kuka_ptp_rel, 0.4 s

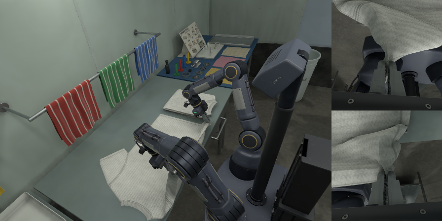R joints 2 25 -10 98 -21 86 -3, 344 -319 918, -53 -3 -85, 5 -100 0, 4. L joints -22 19 -7 101 -5 96 24, 311 151 1007, -53 -3 -85, 5 -100 0, 4. Torso joints 455. Base. Camera -16 585 1772, 47 -63 -61, -84 -52 -11

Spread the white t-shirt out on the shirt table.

R: PTP_REL {A1 -0.30, A2 -4.30, A3 -0.35, A4 6.63, A5 -0.26, A6 -2.17, A7 1.63}
R: GRIP(1.1)
L: PTP_REL {A1 -0.57, A2 -3.63, A3 0.38, A4 4.65, A5 -0.45, A6 -0.78, A7 0.14}
L: GRIP(0.0)
SET_base({forward 26.4, left -9.5, turn_left 0.98})
